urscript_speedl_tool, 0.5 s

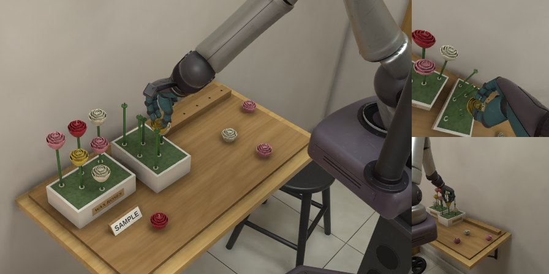R -48 879 1096, 0 100 0, -60 0 80, 21, tips 15 29 124, 24 64 125, 6 66 125, -10 41 62, -21 39 57. Base. Camera 1848, 5 65 76, 100 -7 0

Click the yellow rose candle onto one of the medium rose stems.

speedl(in_tool([0.000, 0.000, 0.000, 0.00, 0.00, 0.00]), a=5)
rq_move(247)
set_thumb([-0.002, 0.002, 0.000])
set_index([0.000, 0.000, 0.000])
set_middle([0.000, 0.000, 0.000])
set_ring([-0.001, 0.000, -0.003])
set_little([0.001, 0.000, -0.002])
set_base([0.000, 0.000, 0.000])
